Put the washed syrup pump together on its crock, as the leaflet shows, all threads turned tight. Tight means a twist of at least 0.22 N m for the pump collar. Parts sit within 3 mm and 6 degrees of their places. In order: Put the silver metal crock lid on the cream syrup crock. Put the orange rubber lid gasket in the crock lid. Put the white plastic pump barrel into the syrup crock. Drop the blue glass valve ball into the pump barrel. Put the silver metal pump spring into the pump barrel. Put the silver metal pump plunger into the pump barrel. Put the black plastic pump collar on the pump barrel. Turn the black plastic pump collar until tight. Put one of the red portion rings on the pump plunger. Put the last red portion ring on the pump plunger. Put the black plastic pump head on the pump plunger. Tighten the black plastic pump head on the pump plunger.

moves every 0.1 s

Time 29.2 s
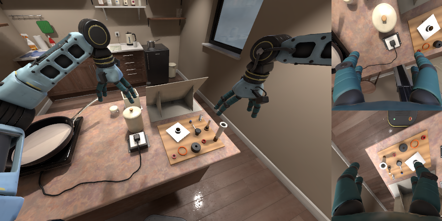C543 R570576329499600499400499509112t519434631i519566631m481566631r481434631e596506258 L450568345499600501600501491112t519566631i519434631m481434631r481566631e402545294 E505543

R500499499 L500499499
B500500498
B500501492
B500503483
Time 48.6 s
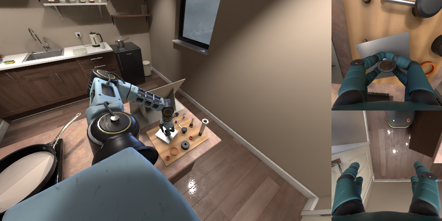C545 R623574232499600500447499585112t519434631i519566631m481566631r481434631e581505169 L504654354500600501563501422000t521504626i519490629m481483631r481517632e439557341 E558545

L498456499
L496451499
L494451499t498494496i500530479m500533479r500456472
L490452499
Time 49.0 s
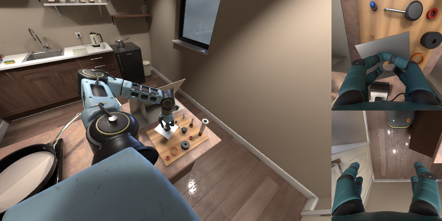C545 R623574232499600500447499585112t519434631i519566631m481566631r481434631e581505169 L503638355501600502563501422000t521498623i519492629m481487630r481520633e433554337 E558545

L486453498500501500500e478498483
L481454498500502501500
L479455498
L479455498499502501500
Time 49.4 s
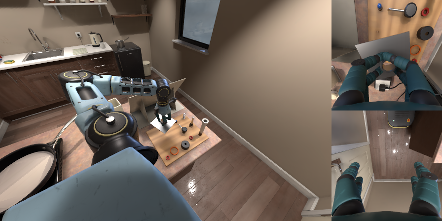C545 R623573232499600500447499585112t519434631i519566631m481566631r481434631e581505169 L498625355501600502562501421000t521498623i519492629m481487630r481521633e425552331 E558545

L479455498499502500500
L480455498499502500500e484502482
L479455497500502500500
L478454497500502501500
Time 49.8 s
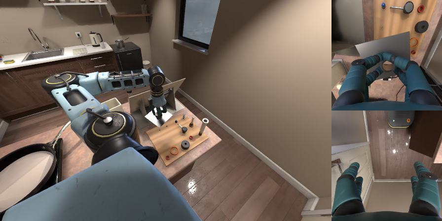C545 R623573232499600500447499585112t519434631i519566631m481566631r481434631e581505169 L491609354501600502560500420000t521499623i519493629m481487630r481521633e419552325 E558545

L476455498500502501500
L475456498500502501500
L473459499500502501500
L471464500499502501500
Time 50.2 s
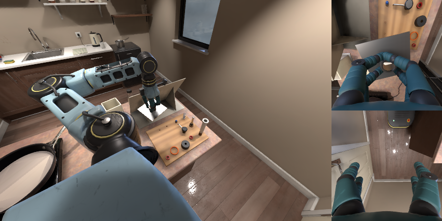C545 R623573232499600500447499585112t519434631i519566631m481566631r481434631e581505169 L483595354501600502558501419000t521499623i519493628m481487630r481521633e415552319 E558545

L467470502499502500500e488491480
Re502497500 L463476504499503500500e487485475
L458482507
L455486508500503501500
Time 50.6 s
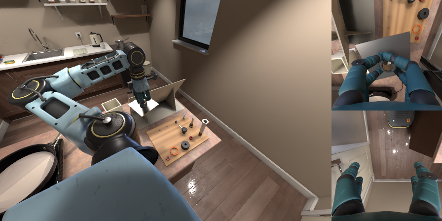C545 R623574232499600500447499585112t519434631i519566631m481566631r481434631e582505169 L472590356501600501556500417000t521499623i519493628m481487630r481521633e411550312 E558545

L453488509
L452489509501503501500
L451489509
L451490510500503500500
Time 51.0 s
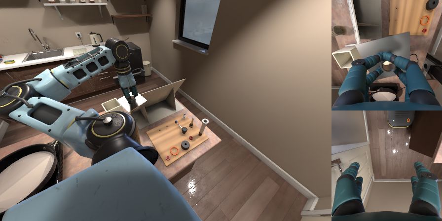C545 R623574232499600500447499585112t519434631i519566631m481566631r481434631e582505169 L457586360501600501553501415000t521499623i519493628m481487630r481521633e407549303 E558545

L452491512
L453494514500502501500e497502491
L456496517500502501500
L458499520501503501500
